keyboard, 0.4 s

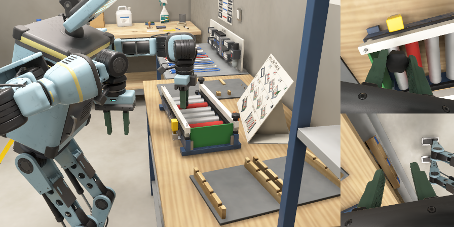R -168 460 923, 0 100 0, -100 0 9, 41. L 42 495 1208, -1 100 1, 27 -1 96, 31. Base. Camera 682, -1 41 91, 100 2 0

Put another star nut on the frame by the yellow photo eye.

L> d5 f14 s56 x10
